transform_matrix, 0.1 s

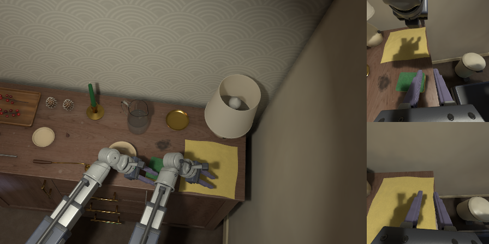R 548 -457 93, -2 -70 -71, -99 10 -8, 28. L 534 -226 94, -2 -70 -71, -100 6 -3, 29. Camera 41 -225 1599, 45 -6 -89, 9 -99 11
right matrix: -0.125 -0.992 -0.016 0.548 -0.706 0.100 -0.701 -0.457 0.697 -0.076 -0.713 0.093; gripper: 0.028
left matrix: -0.061 -0.998 -0.020 0.534 -0.710 0.058 -0.702 -0.226 0.702 -0.028 -0.712 0.094; gripper: 0.029

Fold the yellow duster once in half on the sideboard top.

right matrix: -0.056 -0.998 -0.019 0.539 -0.711 0.053 -0.701 -0.498 0.701 -0.026 -0.713 0.094
left matrix: -0.031 -0.999 -0.021 0.539 -0.712 0.037 -0.702 -0.268 0.702 -0.006 -0.712 0.094; gripper: 0.026
